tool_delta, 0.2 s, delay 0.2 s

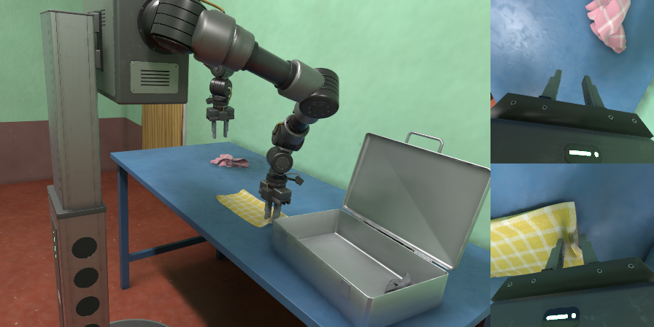R 127 527 1133, -2 100 4, 57 5 -82, 29. L -84 358 1580, 3 99 12, 90 -7 42, 40. Base. Camera 541, 2 29 96, 100 -8 0

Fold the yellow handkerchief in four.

R500492502502500500494 L502500501500500500500 B500500500
